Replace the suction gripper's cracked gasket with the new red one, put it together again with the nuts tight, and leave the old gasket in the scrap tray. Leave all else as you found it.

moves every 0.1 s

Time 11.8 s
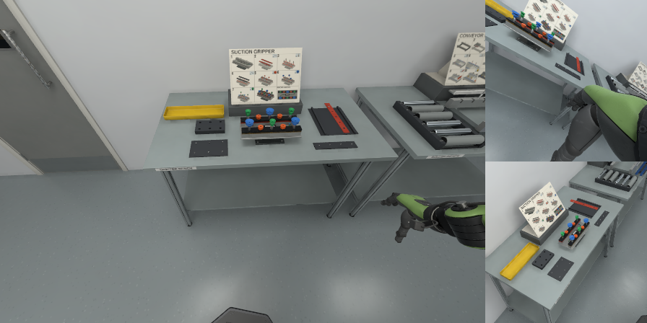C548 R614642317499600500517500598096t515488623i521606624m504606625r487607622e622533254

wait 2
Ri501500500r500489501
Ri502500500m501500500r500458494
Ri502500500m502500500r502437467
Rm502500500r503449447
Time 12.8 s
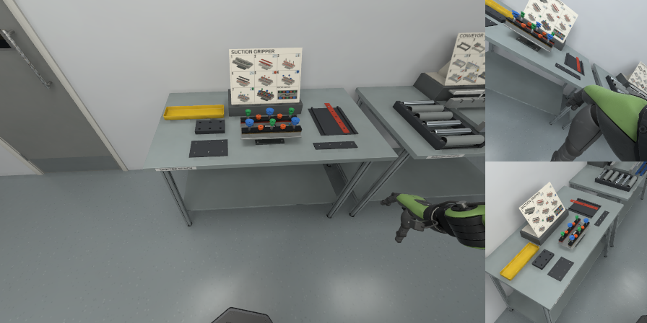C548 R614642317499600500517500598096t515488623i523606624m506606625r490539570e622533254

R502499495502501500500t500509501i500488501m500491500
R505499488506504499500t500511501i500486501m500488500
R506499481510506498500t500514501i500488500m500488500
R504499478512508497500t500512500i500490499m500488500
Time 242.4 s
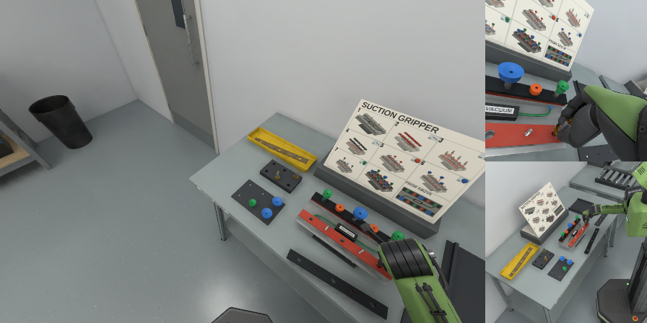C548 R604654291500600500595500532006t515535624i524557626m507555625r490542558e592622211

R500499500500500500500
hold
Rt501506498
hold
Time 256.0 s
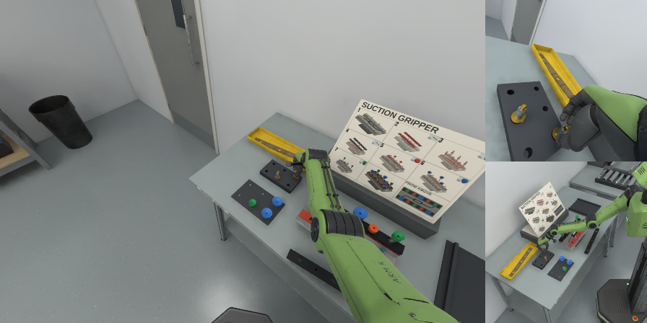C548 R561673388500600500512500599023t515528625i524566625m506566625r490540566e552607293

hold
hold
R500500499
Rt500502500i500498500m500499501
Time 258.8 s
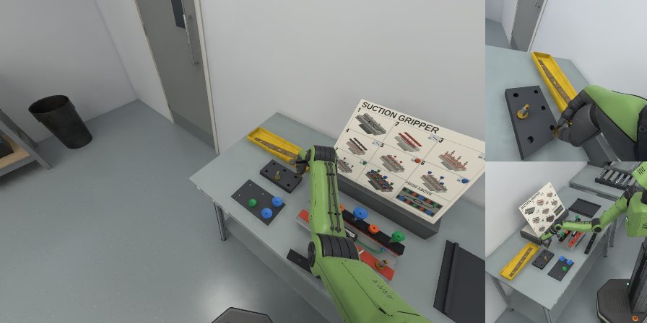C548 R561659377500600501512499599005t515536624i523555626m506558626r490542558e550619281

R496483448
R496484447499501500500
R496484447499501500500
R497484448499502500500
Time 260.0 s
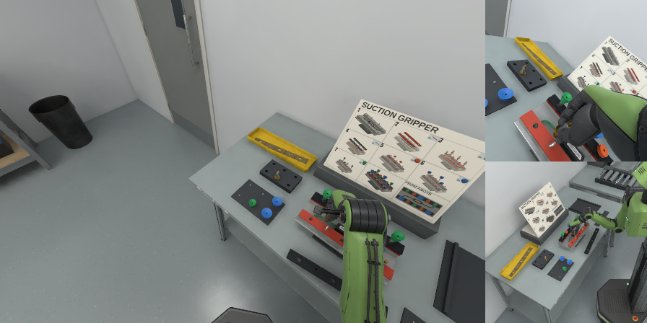C548 R572645321500600500542500591005t515536624i523555626m506558626r490543558e561636237

R530502473499518500500
R525507477499515500500
R520512483500510500500
R512516490500505500500
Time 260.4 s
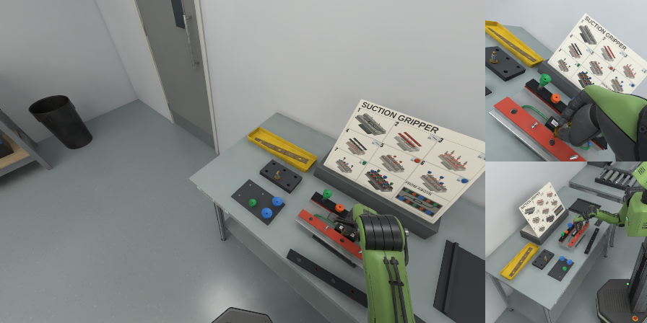C548 R582648312500600500560500580005t515536624i523555626m506558626r490543558e572634226

R505517496500500500500
R501513499
R500506500
hold
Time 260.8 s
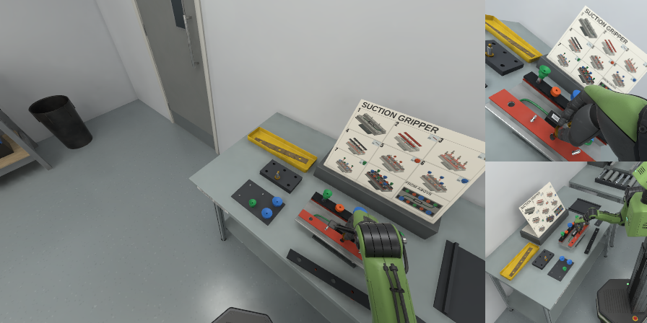C548 R583653311500600500560500580005t515536624i523555626m506558626r490543558e572633222

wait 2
R499500500
R498502501500499500500
R498504501500498500500
R499504500
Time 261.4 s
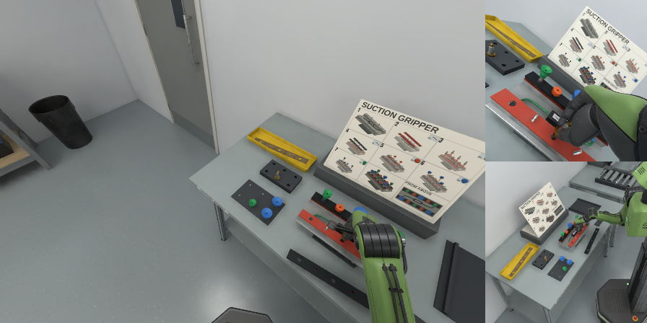C548 R583654311500600500559500581005t515536624i523555626m506558626r490543558e572634222

R499504499
R499504500500499500500
R500505500
R500505500500499500500
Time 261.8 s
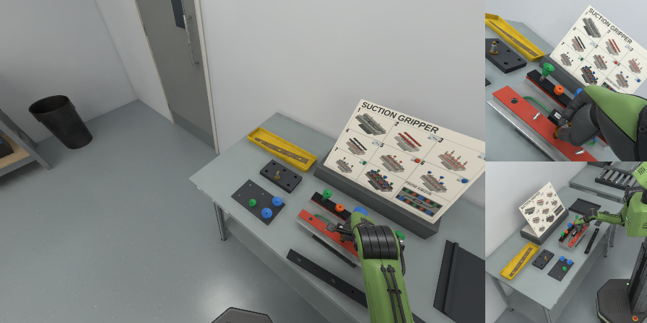C548 R583656311500600500558500581005t515536624i523555626m506558626r490543558e571634221

R500505499
R499506499500499500500
R499506499
R499506500500499500500
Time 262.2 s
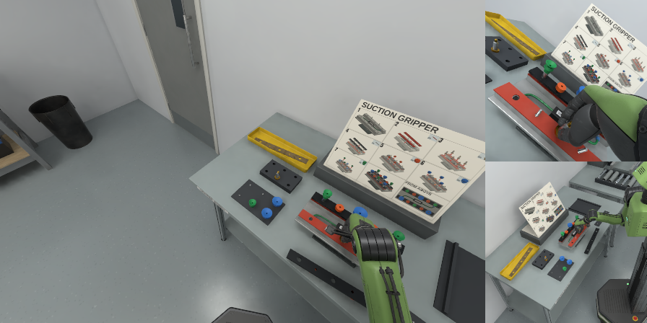C548 R583658310500600500557500582005t515536624i523555626m506558626r490543558e571634220

R500505500500499500500
R500504500
hold
hold
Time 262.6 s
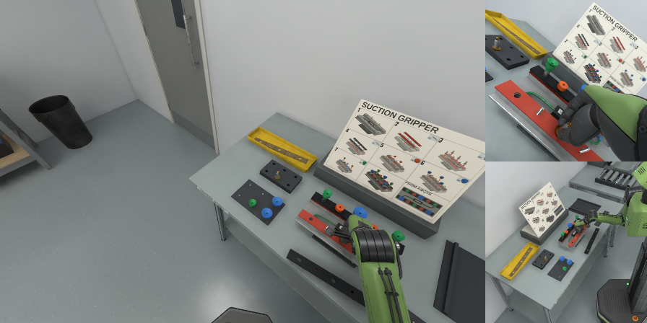C548 R583660310500600500557500582005t515536624i523555626m506558626r490543558e570634219

Rt500505499i500497499m500497499
Rt500501500i500499500m500499500
Rt500499500i500501500m500501500
Rt500498500i500503500m500502500
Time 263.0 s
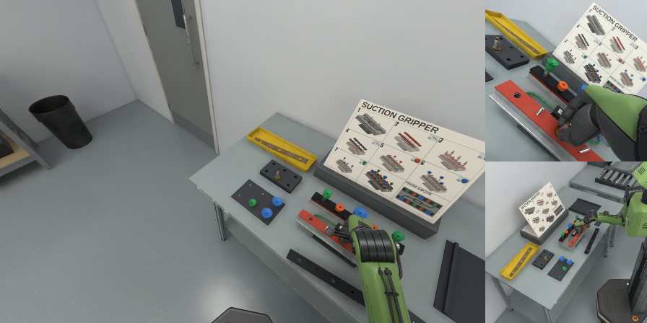C548 R583660310500600500557500582008t515534625i524556626m506559626r490543558e570634219

Rt500497500i500504500m500504500
Rt500496500i500506500m500505500
Rt500494500i500509500m500506500r500498504
Ri500507500r500499505
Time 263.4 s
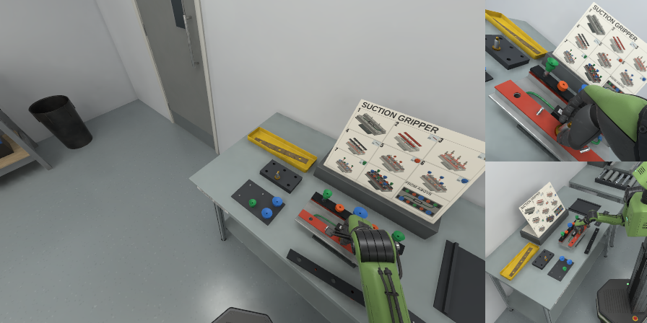C548 R583660310500600500557500582020t515529625i524563626m506565626r490542560e570634219

Rr500499505
Rr500499504
Rr500499503
hold
R500498500r500500501
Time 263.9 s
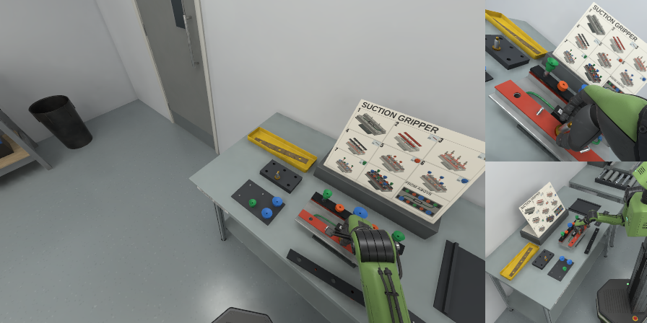C548 R583660310500600500557500582024t515527625i524566626m506566626r490540565e570634219

R500488500500502500500r500500501
R500477500500503500500
R499470501500503500500
R496471503
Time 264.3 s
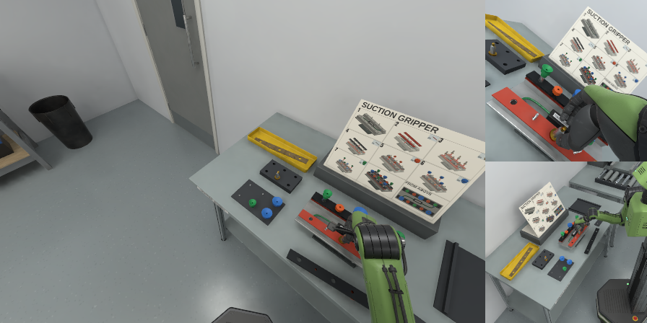C548 R583652310500600500559500580024t515527625i524566626m506566626r490540566e572633223

R491479508500498500500
R485489514500492500500
R479499520500487500500
R473505525500484500500
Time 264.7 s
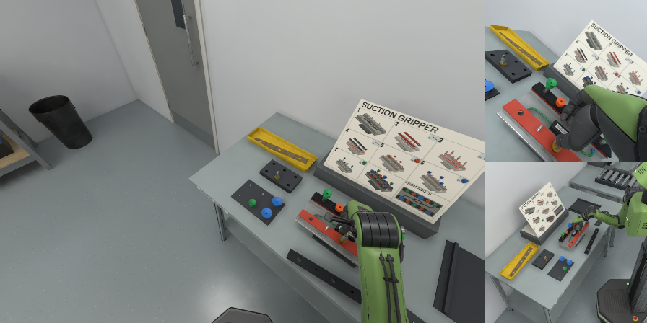C548 R577646316500600500551500586024t515527625i524566626m506566626r490540566e567635231

R469508527500482500500
R467509529500482500500
R466510531500482500500
R466510534500482500500
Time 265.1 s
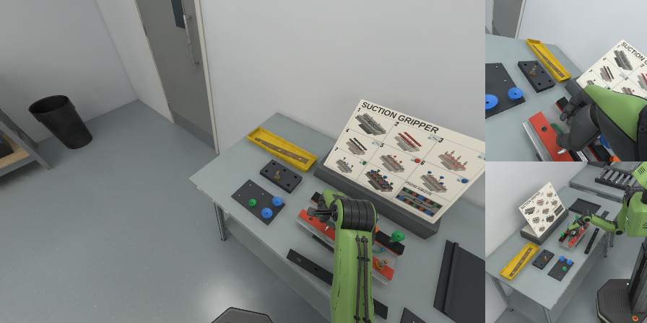C548 R564650328500600500528500596024t515527625i524566626m506566626r490540566e553637240

R469510540500484500500
R474509546501487500500
R479508550501489500500
R481507551500491500500
